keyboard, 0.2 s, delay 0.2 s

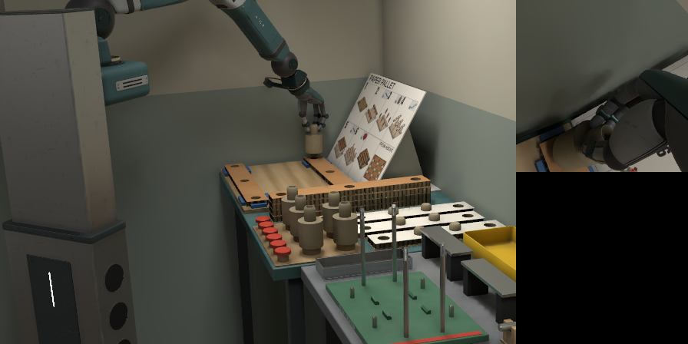R 137 455 2213, 0 100 0, 76 0 65, 16, tips 15 31 124, 21 60 124, 4 64 125. Base. Camera 563, -1 25 97, 100 6 0

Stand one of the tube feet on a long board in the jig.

> f6 s1 x15
